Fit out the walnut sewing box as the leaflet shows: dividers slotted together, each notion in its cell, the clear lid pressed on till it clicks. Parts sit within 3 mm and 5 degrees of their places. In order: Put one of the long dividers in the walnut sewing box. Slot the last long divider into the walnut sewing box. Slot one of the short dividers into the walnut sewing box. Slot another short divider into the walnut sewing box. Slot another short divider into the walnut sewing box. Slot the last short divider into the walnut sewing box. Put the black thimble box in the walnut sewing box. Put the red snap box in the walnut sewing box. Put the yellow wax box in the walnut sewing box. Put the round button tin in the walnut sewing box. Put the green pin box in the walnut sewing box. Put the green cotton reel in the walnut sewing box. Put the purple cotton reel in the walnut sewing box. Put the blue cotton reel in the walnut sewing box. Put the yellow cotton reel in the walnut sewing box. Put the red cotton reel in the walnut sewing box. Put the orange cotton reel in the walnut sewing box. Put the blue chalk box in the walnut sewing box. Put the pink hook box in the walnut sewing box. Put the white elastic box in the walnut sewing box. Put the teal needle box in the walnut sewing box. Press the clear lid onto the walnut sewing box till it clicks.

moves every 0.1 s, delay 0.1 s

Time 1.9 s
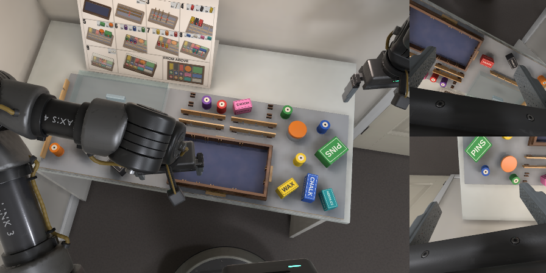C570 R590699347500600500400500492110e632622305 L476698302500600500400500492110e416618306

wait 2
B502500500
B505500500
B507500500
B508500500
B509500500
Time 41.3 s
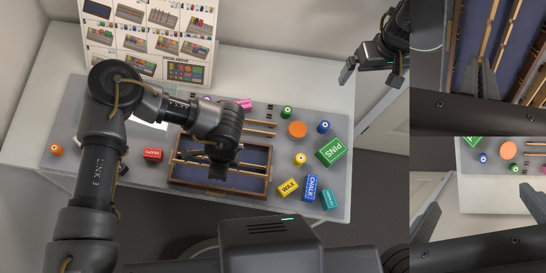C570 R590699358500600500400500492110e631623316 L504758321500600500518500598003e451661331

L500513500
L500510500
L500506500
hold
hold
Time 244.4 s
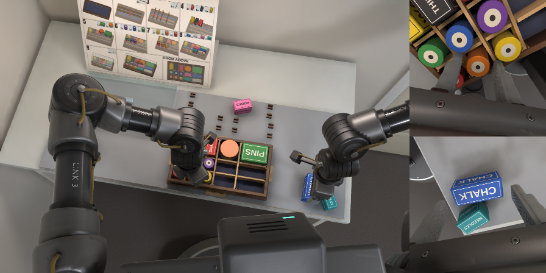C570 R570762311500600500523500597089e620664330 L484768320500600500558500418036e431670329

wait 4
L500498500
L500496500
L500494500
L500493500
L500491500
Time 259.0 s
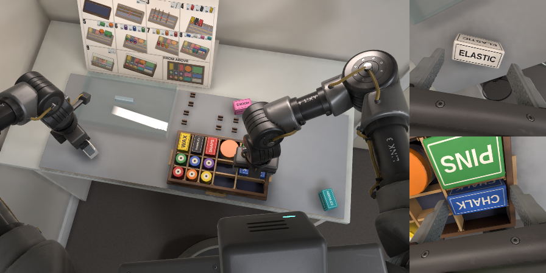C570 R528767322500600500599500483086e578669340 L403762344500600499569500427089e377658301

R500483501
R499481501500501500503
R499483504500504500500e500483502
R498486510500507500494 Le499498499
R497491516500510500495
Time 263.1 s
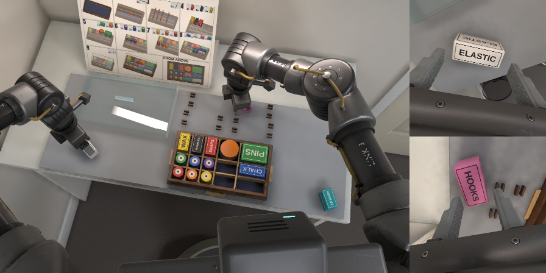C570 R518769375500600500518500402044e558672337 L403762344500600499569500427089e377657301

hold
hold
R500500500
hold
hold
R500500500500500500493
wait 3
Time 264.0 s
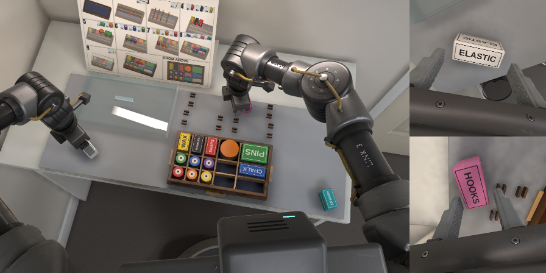C570 R518770375500600500518500402044e557673337 L403762344500600499569500427089e377657301

hold
R500500499500500500493
hold
R500500500500500500493
hold
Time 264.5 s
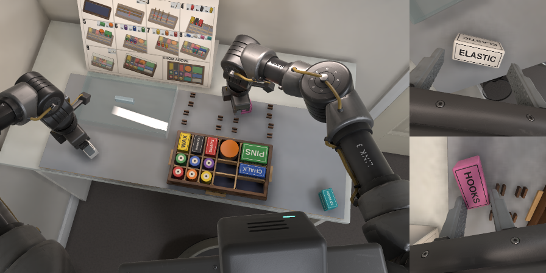C570 R518770375500600500518500402032e557673337 L403762344500600499569500427089e377657301

hold
hold
R500500500500500500493
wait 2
R500497500
R500494500
R500489500
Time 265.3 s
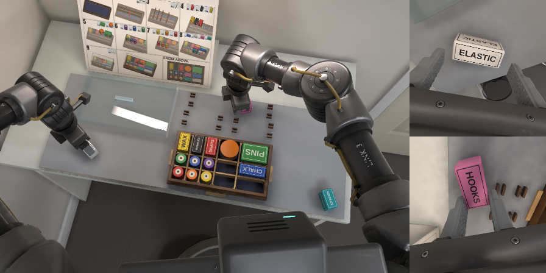C570 R518769375500600500518500402030e557673337 L403762344500600499569500427089e377657301

R500486500
R501482500
R501480499
R500478499
R499479497500501500500
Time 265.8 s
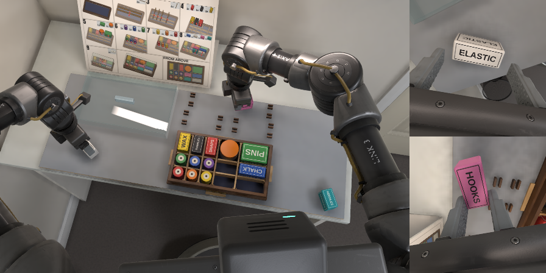C570 R518761375500600500518500402030e560668339 L403762344500600499569500427089e377657301

R498483491500502500500
R496487484500503500500e508486503
R493492475500505500500e507487503
R492496469499507500500
R491499464499508500500e504494501
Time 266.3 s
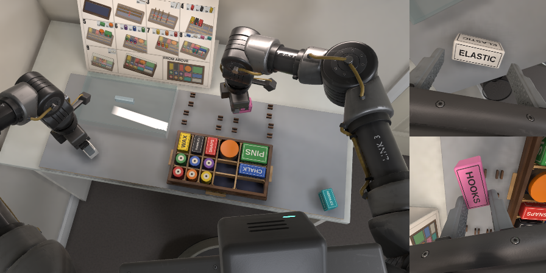C570 R515754367500600501512501401030e564661340 L403762344500600499569500427089e377658301

R490500463499508500500
R489500462500507500500e499498500
R490500461500507500500
R490499463500508500500e496500499
R489499463499508500500e489495499
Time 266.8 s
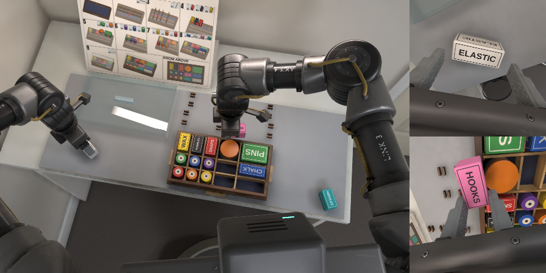C570 R510754348500600501498501400030e565660340 L403762344500600499569500428089e377658301

R490501462499508500500
R491501464499507500500
R492502470499506500500
R493505476500505500500e489505497
R496508485500503500500
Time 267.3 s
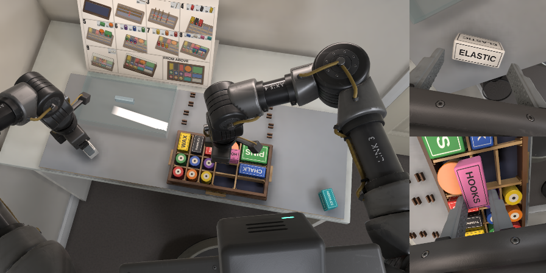C570 R505755330500600500485500401030e560661339 L403762344500600499569500428089e377658301

R497510491
R500512496
R500509500500501500500
R500507500
R500504500
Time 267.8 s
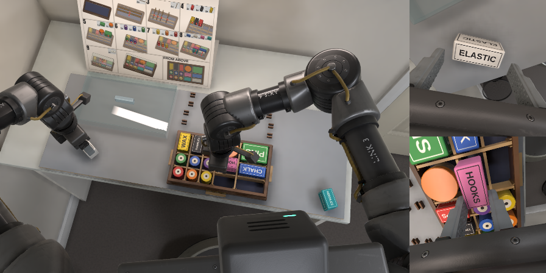C570 R504760327500600500482500402030e558665338 L403762344500600499569500427089e378657301

hold
hold
R500500500
R500501501
R500503501
R500505500
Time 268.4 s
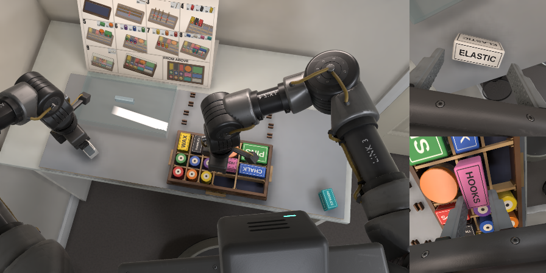C570 R504761327500600500482500402030e558666338 L403762344500600499569500427089e378657301

R500506500
R500507500
R501508500
R501509500
R501509500
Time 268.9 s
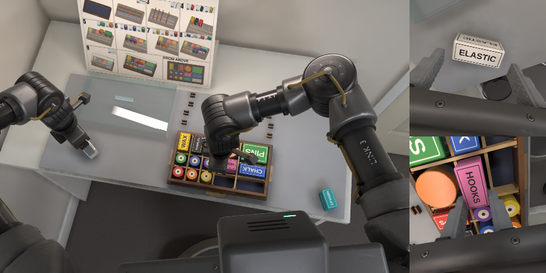C570 R504764327500600500483500402030e557668338 L403762344500600499569500427089e378657301

R500508500
R500507500
R499505499
R499504499
R500503500
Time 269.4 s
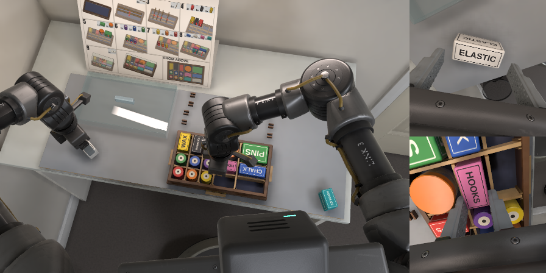C570 R504768327500600500483500402030e557671337 L403762344500600499569500427089e378657301

hold
hold
R500500500500500500515
R500500500500500500504
R501500500
R500500500
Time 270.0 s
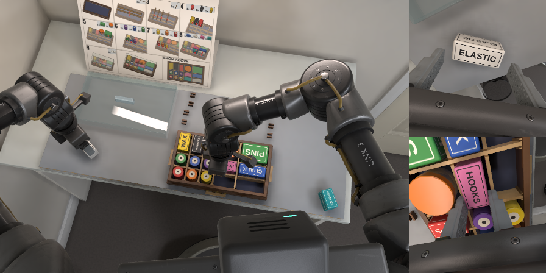C570 R504768327500600500483500402035e557672337 L403762344500600499569500427089e378657301

hold
hold
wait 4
R500498500
R501496500
R501495500
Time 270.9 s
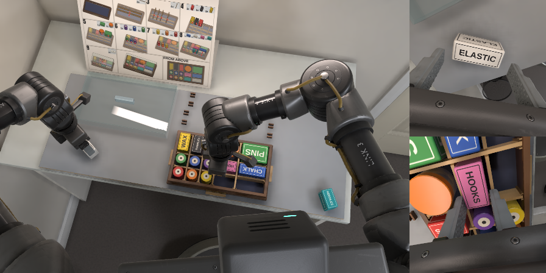C570 R504768327500600500483500402034e557672337 L403762344500600499569500427089e378657301

R501494500
R500493500
R500491500
R501490500
R502487499500499500500
